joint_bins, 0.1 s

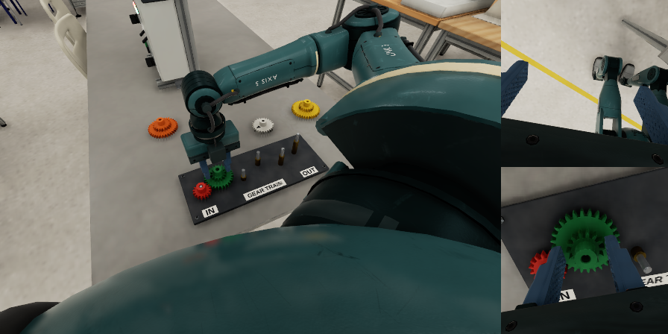R joints 84 63 -98 123 -100 81 -96, 364 -245 45, -1 0 -100, -38 -93 0, 42. L joints -12 125 31 103 127 -95 29, 376 347 339, 0 0 -100, 0 -100 0, 110. Torso joints 303. Base. Head -48 52. Camera 80 -56 474, 42 -46 -78, -74 -68 0

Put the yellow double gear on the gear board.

130 128 129 129 130 130 128 104 128 128 128 128 128 128 128 255 128 128 128 128 128 128
